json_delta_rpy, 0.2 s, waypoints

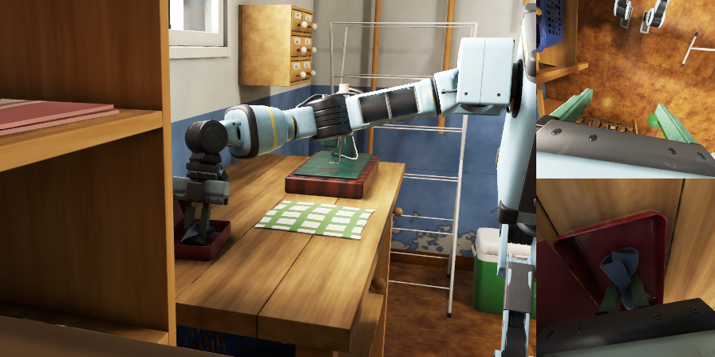R 399 -789 19, 28 -1 -96, -10 99 -4, 18. L 432 -14 260, 0 0 -100, 0 100 0, 110. Camera 1416 -333 405, -93 -28 -23, -29 96 1

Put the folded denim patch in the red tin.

{"right": {"position": {"x": -0.9, "y": -0.1, "z": -0.3}, "rotation": {"roll": 0.0, "pitch": 0.1, "yaw": -0.1}}, "left": {"position": {"x": 0.0, "y": -0.1, "z": 0.0}}}
